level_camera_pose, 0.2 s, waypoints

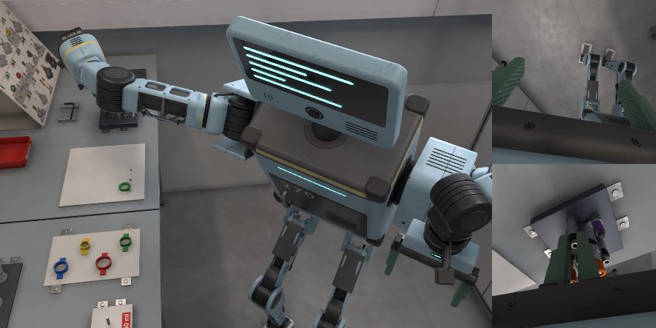R -452 866 1289, 20 98 4, 6 -5 100, 9. L 340 707 484, 0 100 0, -85 0 53, 110. Base. Camera 951, 2 66 75, 100 -3 0
R387716572520598504506495600009 L585677371500600500415500553110 B500500500

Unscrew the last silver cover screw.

R387716572521598504456505590000
